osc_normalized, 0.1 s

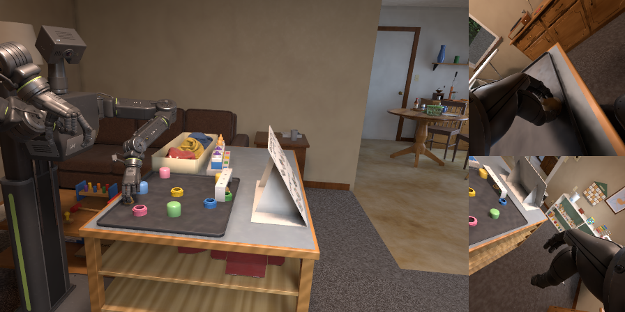R 384 -473 333, 0 0 -100, 96 29 0, 56, tips 13 5 105, 20 74 105, 5 74 105, -9 34 55, -18 33 50. L 338 -78 20, 0 0 -100, -22 98 0, 20, tips 13 -22 104, 20 -56 105, 5 -55 105, -8 -34 53, -18 -33 48. Base. Camera 839 -1154 521, -10 96 -27, 99 11 4

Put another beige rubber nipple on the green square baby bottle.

[0.000, 0.000, 0.000, 0.000, 0.000, 0.000, -0.40, 0.000, 0.000, 0.000, 0.000, 0.000, 0.000, 0.000, 0.000, 0.000, 0.000, 0.000, 0.000, 0.000, 0.000, 0.000, 0.001, 0.004, 0.014, 0.000, 0.000, 0.000, 0.86, 0.000, 0.000, 0.000, 0.000, 0.000, 0.000, 0.000, 0.000, 0.000, 0.000, 0.000, -0.010, 0.000, 0.002, -0.009, 0.000, 0.000, 0.000]
